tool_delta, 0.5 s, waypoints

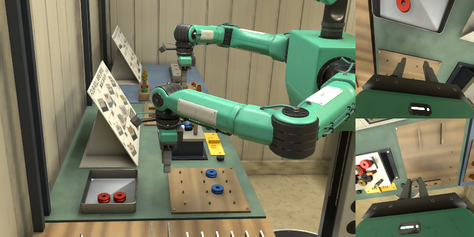R 37 472 1620, 0 100 0, -8 0 100, 19. L -20 556 1061, -1 100 0, -11 0 99, 48. Base. Camera 633, 1 36 93, 100 -3 0

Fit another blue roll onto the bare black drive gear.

R500500500500500500481 L351559520500499504500 B500500500
